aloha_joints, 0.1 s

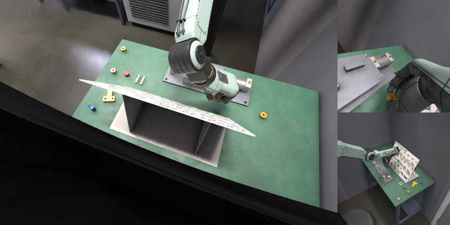R joints -8 45 32 37 -88 -109, 648 196 885, 0 2 -100, -37 93 2, 14, tips 19 40 148, 31 72 150, 7 72 150, -14 52 67. Torso joints 771. Base. Camera 978 136 1405, -37 -14 -92, -33 94 -1
[-0.132, 0.783, 0.564, 0.646, -1.540, -1.905, 0.12, 0.019, 0.040, 0.148, 0.031, 0.072, 0.150, 0.007, 0.072, 0.150, -0.014, 0.052, 0.067, 0.771, 0.000, 0.000, 0.000]

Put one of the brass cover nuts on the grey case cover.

[-0.143, 0.778, 0.619, 0.631, -1.636, -1.943, 0.00, 0.020, 0.059, 0.142, 0.029, 0.063, 0.147, 0.007, 0.063, 0.146, -0.014, 0.052, 0.067, 0.771, 0.000, 0.000, 0.000]
